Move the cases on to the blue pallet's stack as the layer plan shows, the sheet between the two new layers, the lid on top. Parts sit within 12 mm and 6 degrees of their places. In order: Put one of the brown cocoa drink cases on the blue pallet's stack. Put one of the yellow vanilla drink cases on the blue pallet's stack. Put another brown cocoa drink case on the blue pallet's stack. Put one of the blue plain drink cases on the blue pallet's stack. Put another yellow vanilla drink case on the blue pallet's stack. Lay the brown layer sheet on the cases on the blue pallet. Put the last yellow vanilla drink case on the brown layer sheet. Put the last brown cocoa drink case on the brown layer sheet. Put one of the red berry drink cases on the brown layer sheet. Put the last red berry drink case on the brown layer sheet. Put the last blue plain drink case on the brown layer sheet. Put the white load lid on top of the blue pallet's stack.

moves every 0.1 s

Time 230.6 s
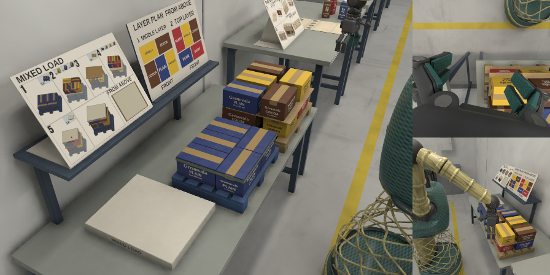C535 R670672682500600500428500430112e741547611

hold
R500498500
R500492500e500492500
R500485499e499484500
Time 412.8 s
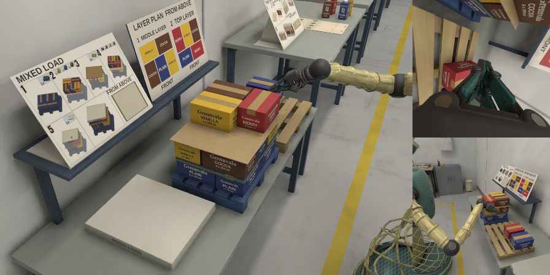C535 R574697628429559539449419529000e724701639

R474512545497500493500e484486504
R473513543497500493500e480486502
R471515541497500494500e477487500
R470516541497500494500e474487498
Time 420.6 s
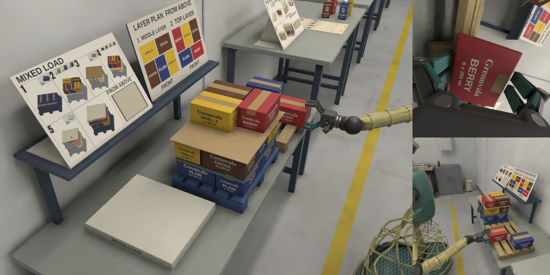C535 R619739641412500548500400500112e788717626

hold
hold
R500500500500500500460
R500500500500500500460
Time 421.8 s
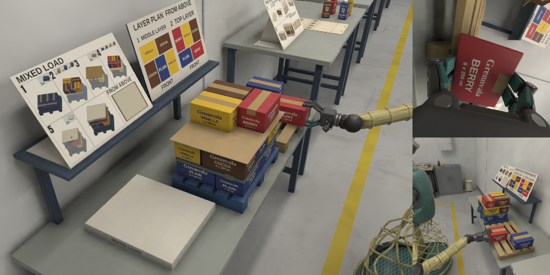C535 R619738641412504548497400502092e787715627

R500480499
R500477500
R500479500
R500486499
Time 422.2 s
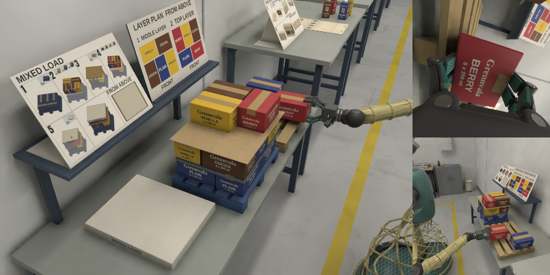C535 R620731641412504548496400502092e788711630

Re501508493
hold
hold
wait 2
R499495498
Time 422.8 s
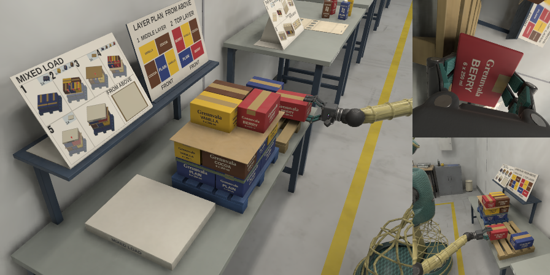C535 R619731641412504548497400502092e788712630

R499494498502500505500
R499494498503500506500
R500495499
hold
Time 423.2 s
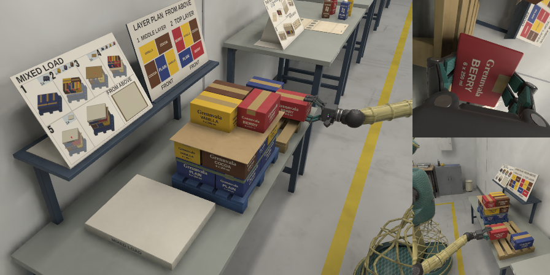C535 R619731640412501548499400501092e788713629

hold
R498488497
R496481493
R493468486
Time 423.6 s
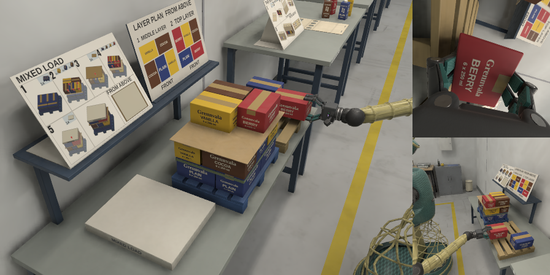C535 R618728639412503548498400501092e787712630

R490458481
R488451478e485497507
R486449478e482499506
R486446477e479499506
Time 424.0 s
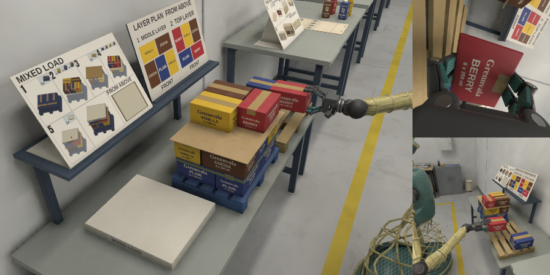C535 R614711631412503548497400501092e780708635

R486443477e476498506
R487446476e474499505
R486448477e472500505
R485447478e467499505
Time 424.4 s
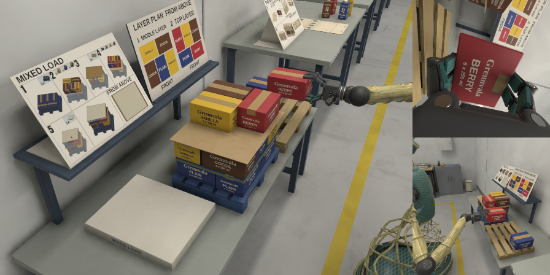C535 R608690621412503548497400501092e769705640

R483446478e464498504
R482448474e458500500
R481452468e453503497
R479459462502499505500e448506493
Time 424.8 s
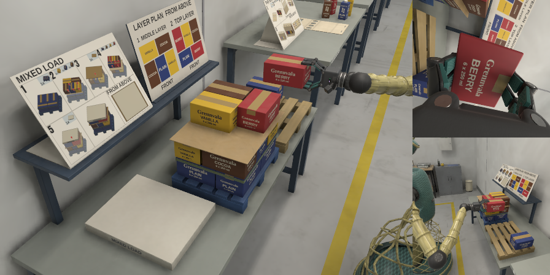C535 R601670610413503549497400501092e750703642

R478466459e447508488
R477475455e446510482
R477483452e447512478
R478490450e450513474
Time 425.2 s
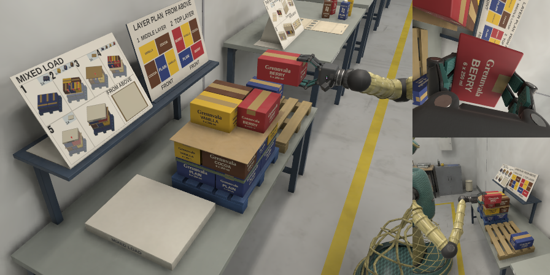C535 R591660592413502549498400501092e725706636

R479493448e453513472
R480496447e455513470
R480499447e457512468
R480498448e458508466
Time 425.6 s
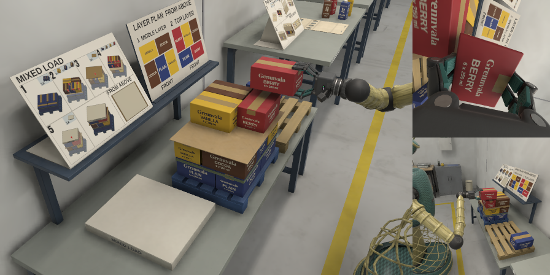C535 R582660570413502549498400501092e704712622

R479495448503498505500e459505466
R480495448e461503466
R481497449e463502465
R481497450e464500463
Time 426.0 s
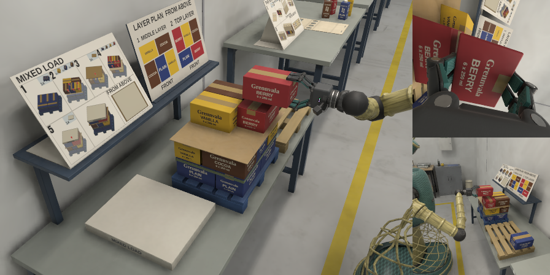C535 R572660548412501548499400500092e685714607

R480497449e466499462
R479497449
R480498449
R479497450e470495460
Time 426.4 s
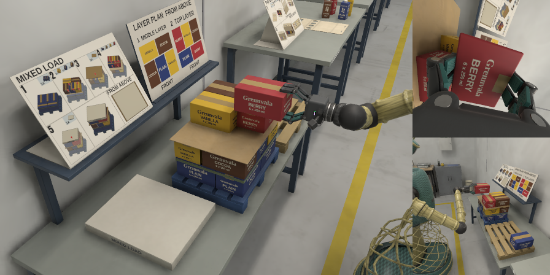C535 R563660526412501548499400500092e670713590

R477499451e473496459
R478506459e479496467
R479516470e488499476
R481527485e498504487
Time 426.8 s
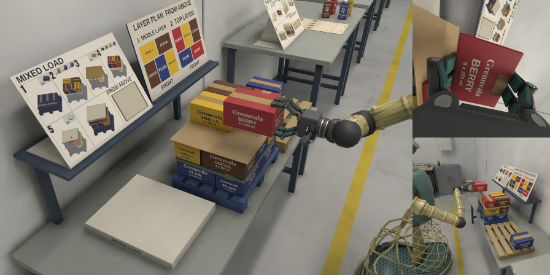C535 R553664508412501548500400500092e661713574

R483535496e505507497
R485540507e510508504
R487538513e511508508
R492528513502500504500e509506508
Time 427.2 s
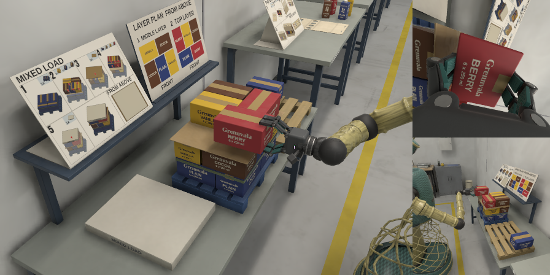C535 R545681509412501547500400500092e665717574

R497516509e506504506
R500505504e503500503
Re500499502
hold
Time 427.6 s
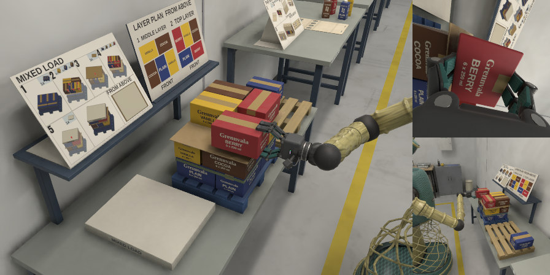C535 R544687511412501547500400500092e667718575

hold
hold
R502496501
R502496502
R502496502
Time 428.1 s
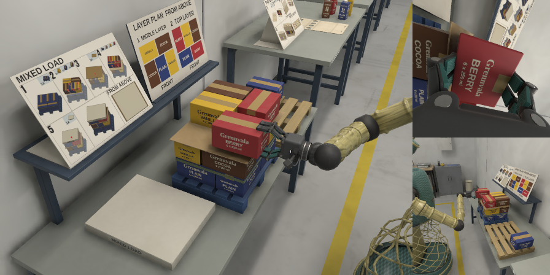C535 R544687512412501547500400500092e667718576

hold
hold
R503500502502501504500
R505505504
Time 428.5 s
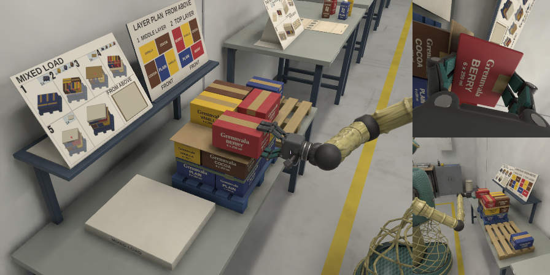C535 R545688513412500548500400500092e668719576

R505508504503501504500
R504507503503501505500
R502505502
R501503500
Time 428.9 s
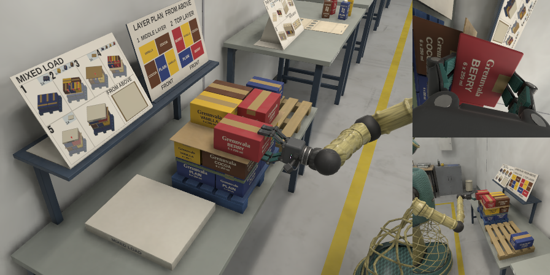C535 R546693514413499549501400500092e670720577

R501499500
R501501500500500500520
hold
hold
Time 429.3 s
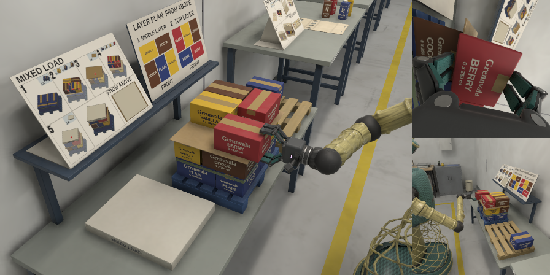C535 R546692514413500549500400500112e670720577

hold
hold
hold
hold
hold
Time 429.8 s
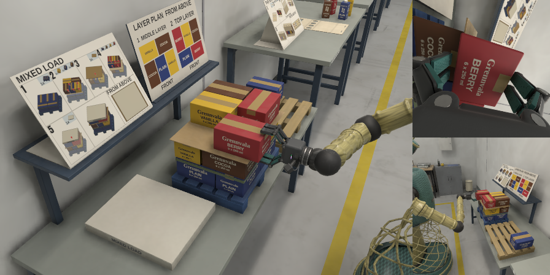C535 R546693514413499549501400500112e670720577

hold
R499501499
R499502499
hold
hold
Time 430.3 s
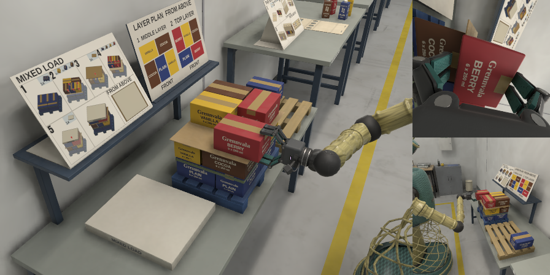C535 R546693514413499549501400499112e670720577

hold
R502497499
R505496498
R513497494
R520499490500501499500
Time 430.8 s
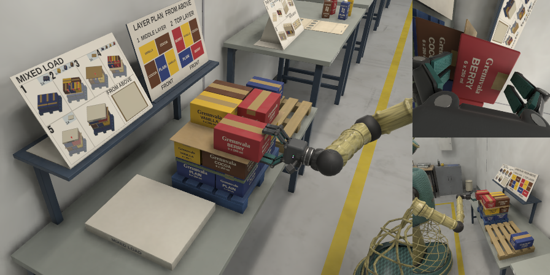C535 R549692512413499548501400499112e670721577

R521500489498501497500e506509494
R518501490497500494500e506510492
R512502493495500490500
R506501497493500488500
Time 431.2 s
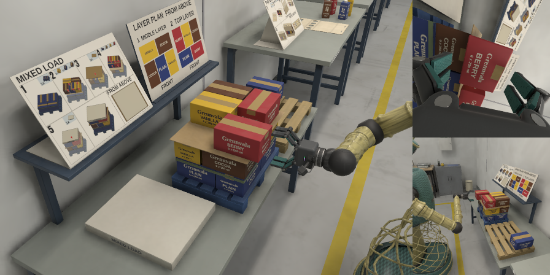C535 R556693508413509549492400504112e672724574

R503502498493500488500
R503502498494500489500
R503501498496500494500
R501500499
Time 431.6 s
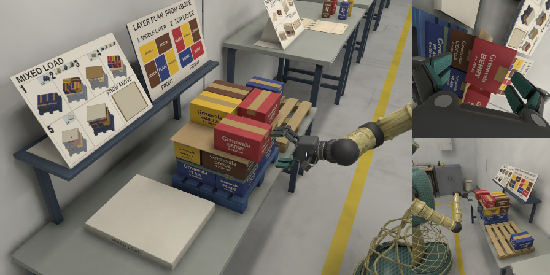C535 R558694507415526546478403512112e671725571

hold
R500499501500500500460
R500499500500500500460
R500500500500500500460
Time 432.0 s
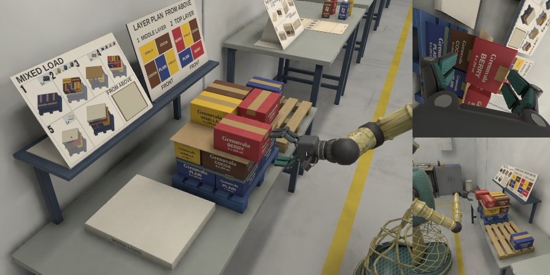C535 R558694508415526546477403513100e671725571

R500500500500500500460
R500500500500500500460
R500500500500500500460
R500500500500500500469
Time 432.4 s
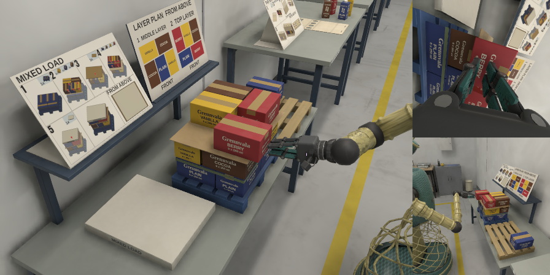C535 R558694508415526546477403513016e671725571

hold
hold
hold
R499500500
R494500503e499500498
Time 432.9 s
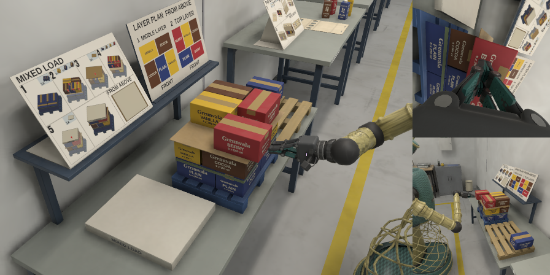C535 R557694508415526546477403513000e671725571

R488500506e498499499
R481500511e495495502
R474499515e493491504
R468499518e491489504
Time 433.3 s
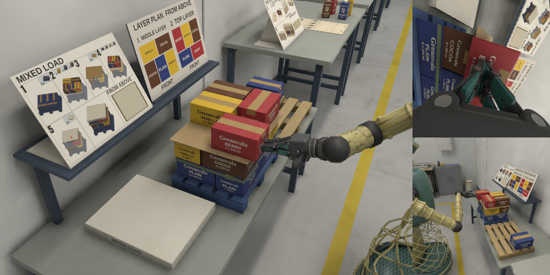C535 R550694512415526547477403513000e670723571

R464498520e489488504
R464498520e488487503
R464498519e488486502
R465499519e488487502
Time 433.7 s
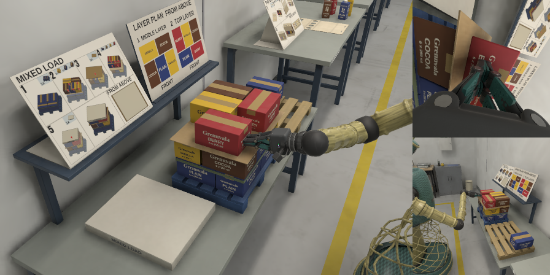C535 R535693520415526547477403513000e665718572

R465500520e488487502
R467500520e489487502
R469501519e490487501
R476501514e492490500
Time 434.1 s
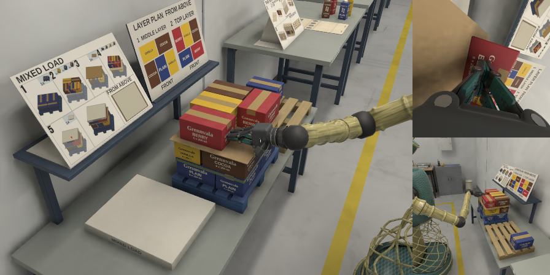C535 R521693528415526547477403513000e660712573

R483501510e494494499
R491501506
hold
hold
